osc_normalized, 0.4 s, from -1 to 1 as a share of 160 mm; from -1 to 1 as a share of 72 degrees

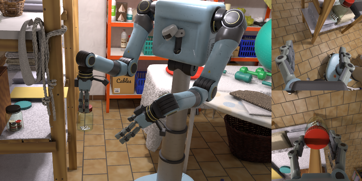R 538 -206 146, 4 1 -100, 79 61 4, 61. L 580 59 152, 14 -73 -67, -92 -34 17, 104. Camera 1371 669 731, -75 -54 -38, -60 80 6

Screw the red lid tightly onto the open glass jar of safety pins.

[0.124, 0.307, 0.127, 0.014, 0.026, -0.005, 0.23, -0.050, -0.323, -0.050, -0.167, -0.101, -0.089, -1.00]
